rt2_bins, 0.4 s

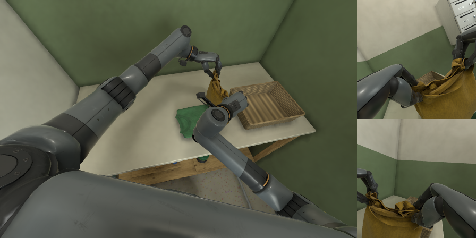R 536 -125 1044, 68 -4 -73, 41 -81 42, 2, tips 13 33 124, 24 50 125, 6 53 126, -13 47 121. L 680 -54 1043, -9 -50 -86, -27 85 -46, 1, tips 17 -35 124, 24 -54 125, 6 -52 126, -13 -48 121. Base. Head 11 57. Camera 119 14 1489, 53 11 -84, 20 -98 0

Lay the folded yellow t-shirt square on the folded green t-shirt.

0 128 128 111 128 128 128 255 128 128 128 128 128 128 128 128 128 128 128 128 128 128 111 128 128 128 255 128 128 128 128 128 128 128 128 128 128 128 128 128 128 128 128 128
